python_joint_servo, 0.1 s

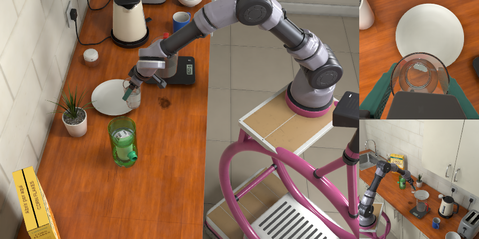R joints -60 38 -8 96 -28 31 43, 673 431 137, 40 14 -91, 34 -94 1, 66. Camera -321 1084 1440, 46 -42 -78, -66 -75 2
arm.servo_j([-1.044, 0.671, -0.141, 1.670, -0.487, 0.544, 0.743])
arm.gripper.move(0.066)

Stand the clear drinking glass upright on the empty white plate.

arm.servo_j([-0.938, 0.737, -0.091, 1.528, -0.474, 0.602, 0.624])
arm.gripper.move(0.056)
